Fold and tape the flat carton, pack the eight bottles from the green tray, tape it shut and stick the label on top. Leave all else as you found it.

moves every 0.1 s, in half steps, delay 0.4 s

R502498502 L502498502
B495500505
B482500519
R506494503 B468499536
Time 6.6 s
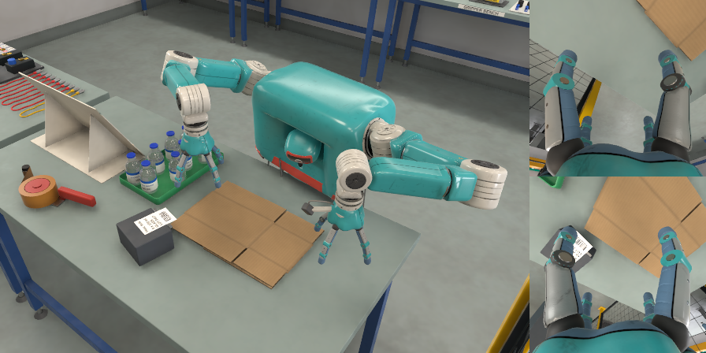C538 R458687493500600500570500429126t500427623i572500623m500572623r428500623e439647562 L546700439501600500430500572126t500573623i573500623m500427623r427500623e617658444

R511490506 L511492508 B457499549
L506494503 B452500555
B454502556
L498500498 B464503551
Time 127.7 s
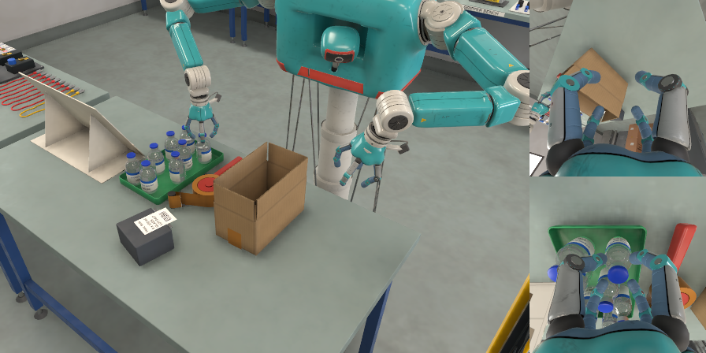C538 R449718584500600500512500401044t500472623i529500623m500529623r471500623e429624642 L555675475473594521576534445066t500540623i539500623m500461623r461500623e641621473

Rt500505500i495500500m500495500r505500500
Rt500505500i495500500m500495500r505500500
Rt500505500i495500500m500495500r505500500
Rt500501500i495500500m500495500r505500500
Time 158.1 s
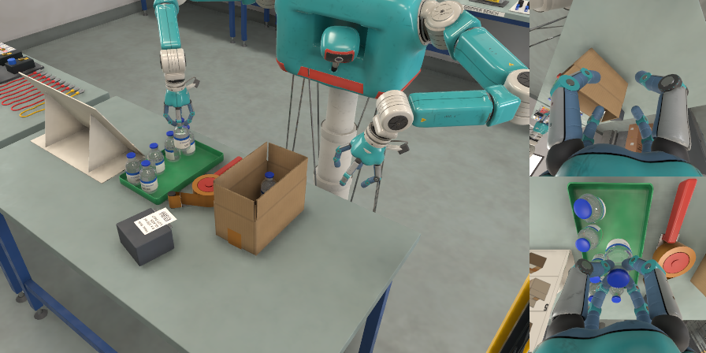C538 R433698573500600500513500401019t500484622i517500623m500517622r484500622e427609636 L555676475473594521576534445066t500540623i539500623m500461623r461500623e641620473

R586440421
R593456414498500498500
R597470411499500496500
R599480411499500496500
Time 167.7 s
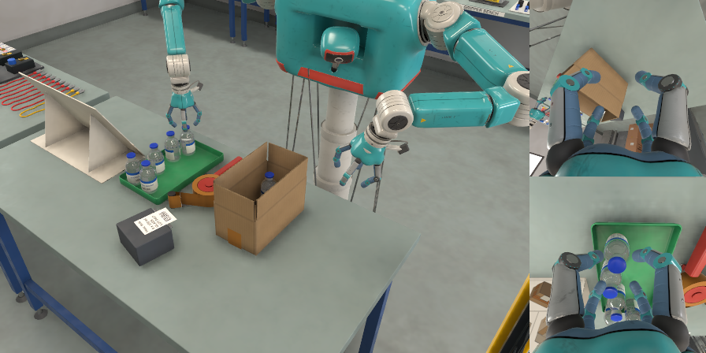C538 R433714596501600500514500401054t500467623i534500623m500534623r466500623e429609647 L555676475473594521576534445066t500540623i539500623m500461623r461500623e641621473

Rt500505500i495500500m500495500r506500500
Rt500505500i495500500m500495500r506500500
R500498502t500505500i495500500m500495500r506500500
Rt500505500i495500500m500495500r506500500
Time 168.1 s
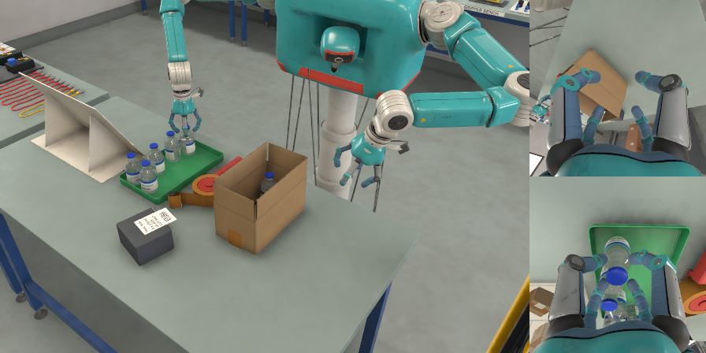C538 R433719596500600500514500401042t500473623i528500623m500529623r473500623e429613646 L555676475473594521576534445066t500540623i539500623m500461623r461500623e641621473

Rt500501500i495500500m500495500r506500500
R502498500t500499500i495500500m500495500r506500500
Ri497500500m500495500r501500499
Ri500500499m500495500r501500499
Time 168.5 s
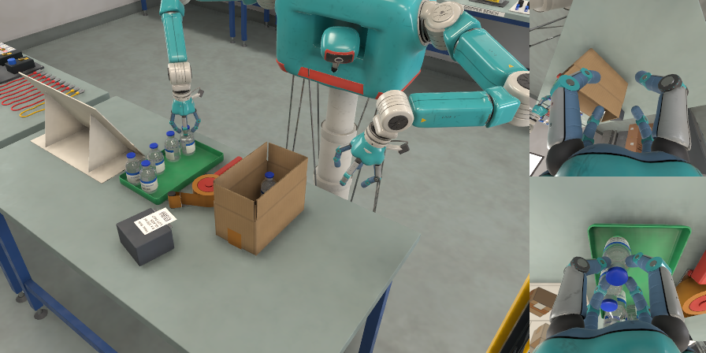C538 R433719596500600500514500401032t500478623i523500623m500524623r479500624e429613646 L555675475473594521576534445066t500540623i539500623m500461623r461500623e641621473

Rt500507497i490500495m500491496r512500494
Rt500520489i472500483m500474483r530500481
Rt500530480i460500468m500462467r541500465
R500492500t500531477i457500462m500460462r543500459
R500464500t500526483i462500471m500465471r539500468
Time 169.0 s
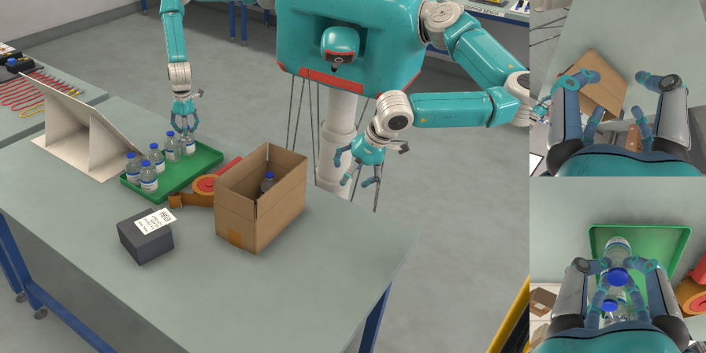C538 R433719596500600500514500401024t500479623i520500623m500517624r482500624e429613646 L555676475473594521576534445066t500540623i539500623m500461623r461500623e641621473

R500430500t500522487i467500477m500469478r534500475
R500396500
R502374500t500525484i463500472m500466473r538500470
R505366497t500528481i461500467m500463468r540500464
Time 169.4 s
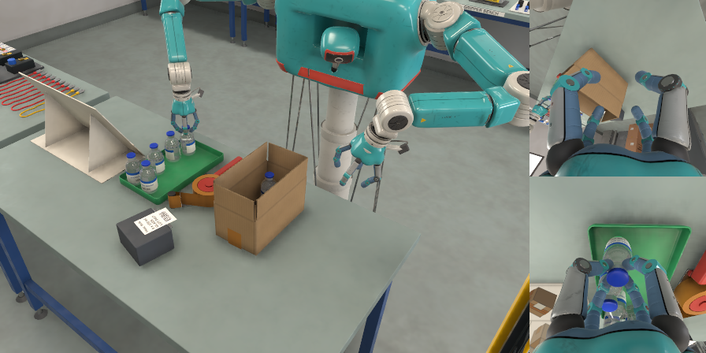C538 R433719596500600500514500401019t500483622i517500622m500515622r485500623e429613646 L555676475473594521576534445066t500540623i539500623m500461623r461500623e641621473

R510374487t500530478i458500462m500461463r543500459e519438525
R526392459502500500500
R544410429
R559428413502500500500
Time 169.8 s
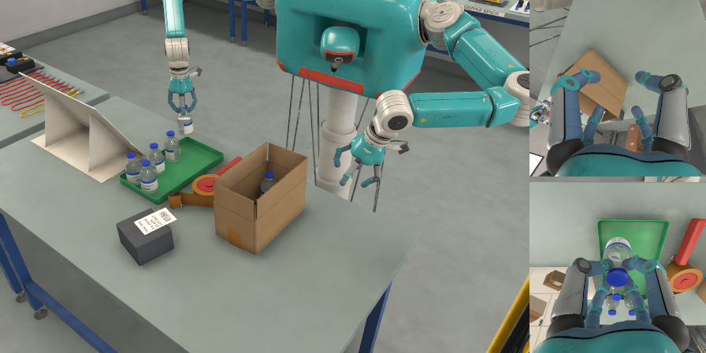C538 R433695596500600500514500401019t500482622i517500622m500515622r485500623e431600653 L555675475473594521576534445066t500540623i539500623m500461623r461500623e641621473

R564438406
R572454405502500502500
R578466404
R585476401502500502500e495512364
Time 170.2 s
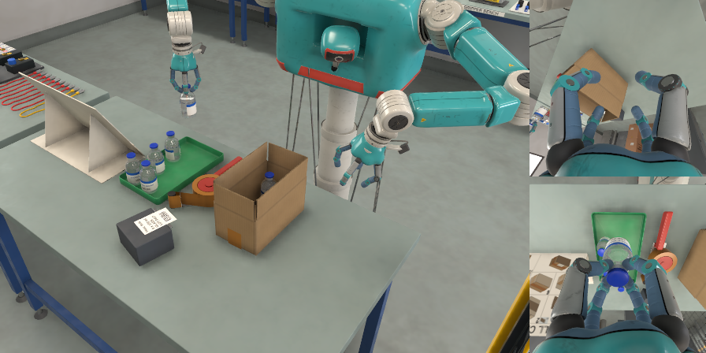C538 R440674585499600500514501401019t500483622i517500622m500515622r485500623e432592653 L555676476473594521576534445066t500540623i539500623m500461623r461500623e641621473

R587482401e510508358
R587488401500500502500
R584492403500500502500
R582494403500500502500
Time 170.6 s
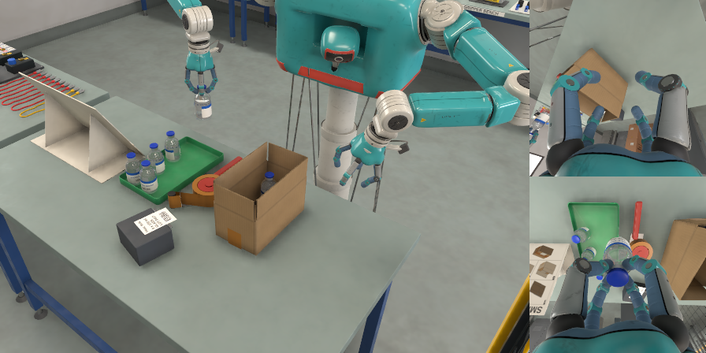C538 R456665564498600502514502401019t500483622i517500622m500515622r485500623e427595630 L555676476473594521576534445066t500540623i539500623m500461623r461500623e641621473

R582498403502500502500
R580502404
R578504406500500502500e575510397
R573504409500500502500e582506407
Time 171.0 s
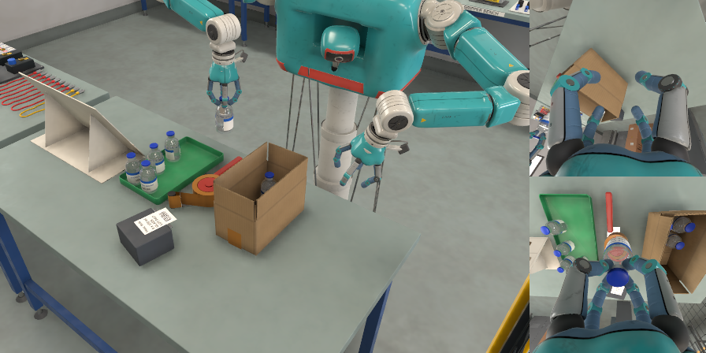C538 R474663542496600503514504401019t500483622i517500622m500515622r485500623e431597600 L555676475473594521576534445066t500540623i539500623m500461623r461500623e641621473

R566502418500500502500
R544500448
R521498477
Ri458501462m500461465r542501459
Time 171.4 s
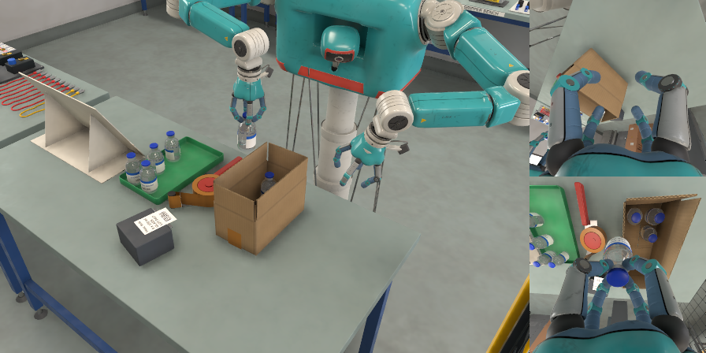C538 R491664520495600505513505401019t500483622i517500622m500515622r485500623e445600575 L555676475473594521576534445066t500540623i539500623m500461623r461500623e641621473

hold
hold
hold
R496530499
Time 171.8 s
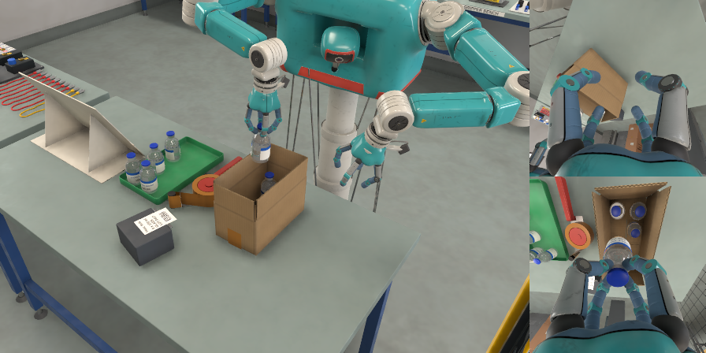C538 R499665510494600505513506401019t500483622i517500622m500515622r485500623e457602564 L555676475473594521576534445066t500540623i539500623m500461623r461500623e641621473

R492566499
R492586503
R489592507i458501462r542501459
R491592509i458501462r542501459e504548503
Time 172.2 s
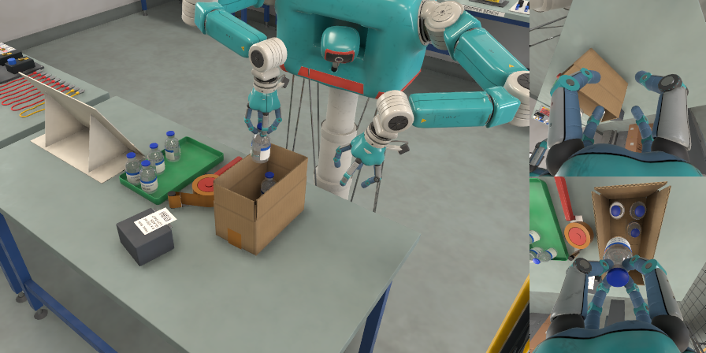C538 R499666510494600504513505401019t500483622i517500622m500515622r485500623e457602564 L555676475473594521576534445066t500540623i539500623m500461623r461500623e641621473

R495588509i458501462r542501459
R497584508i458501461r542501458
R501582506i458501461r542501458
R507572509i458501461r542501458
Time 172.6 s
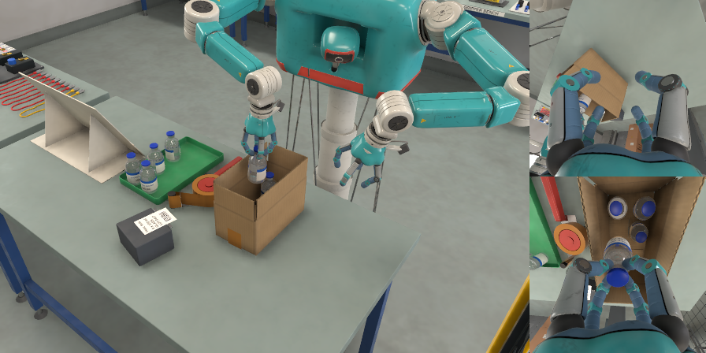C538 R496686510494600505513506401019t500483622i517500622m500515622r485500623e458612564 L555676475473594521576534445066t500540623i539500623m500461623r461500623e641621473

R510560514i458501461r542501458
R510552514i458501461r542501458
R510546512i458502461m501461465r542501458
R507534507i458502461m501461465r542501458
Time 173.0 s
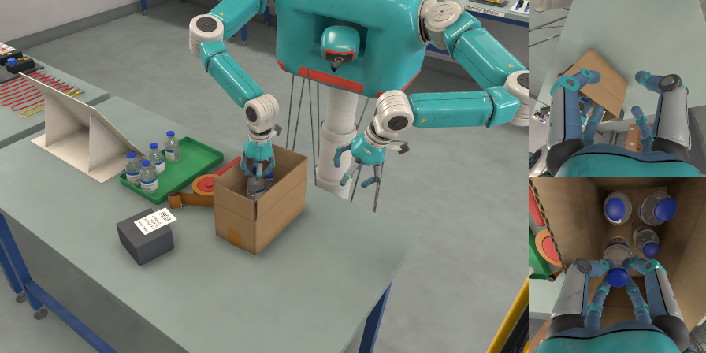C538 R496703511494600505513506401019t500483622i517500622m500515622r485500623e460623564 L555676475473594521576534445066t500540623i539500623m500461623r461500623e641621473

R502522502i458502461m501461465r542502458
R500510502i458502461m501461465r542502458
Ri458502461m501461465r542502458
Ri458502461r543502458
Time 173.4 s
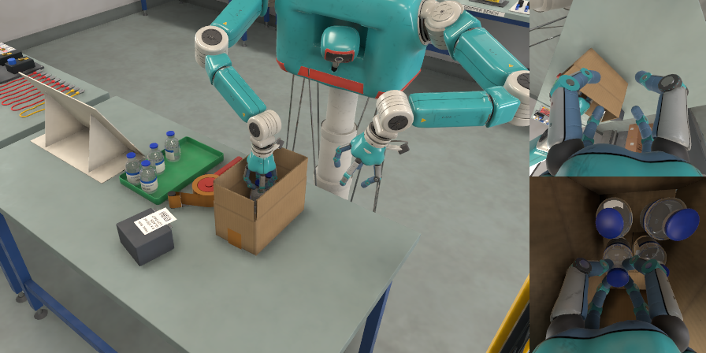C538 R498716514494600505513505401019t500483622i517500622m500515622r485500623e463632565 L555676475473594521576534445066t500540623i539500623m500461623r461500623e641621473

Ri458502461r543502458
R502498502t500524485i465502473m501468476r536502471
Rt500509496i486501494m500487494r515501493
R502496502t500499500i501500500m500501500r499500500
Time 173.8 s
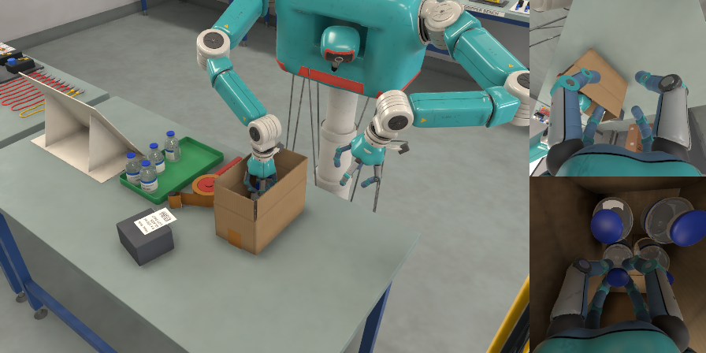C538 R498719514494600504513505401019t500483622i517500622m500515622r485500623e464634565 L555676475473594521576534445066t500540623i539500623m500461623r461500623e641621473

Rt500498500i502500500m500502500r498500500
R500496500t500497500i502500500m500503500r498500500
R500494500t500497499i503500499m500503499r497500499
R502488500t500487500i512500500m500514500r484500499e501488494
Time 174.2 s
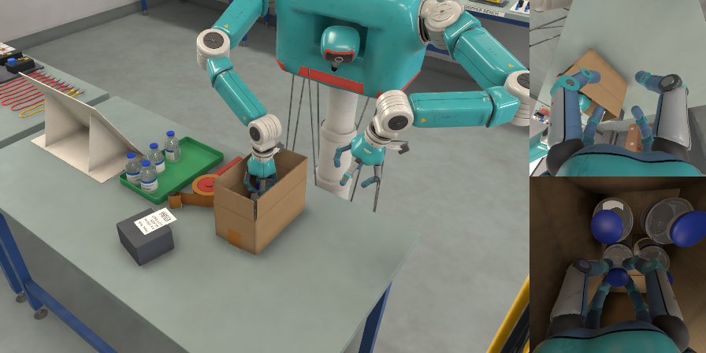C538 R498719514494600504513505401021t500482622i518500623m500516623r484500623e464634565 L555676475473594521576534445066t500540623i539500623m500461623r461500623e641621473

R502468500t500481500i519500500m500521500r478500499
R504440499m500518501r478500499
R503406494t500493500i510500500r489500500
R499380492r497500500
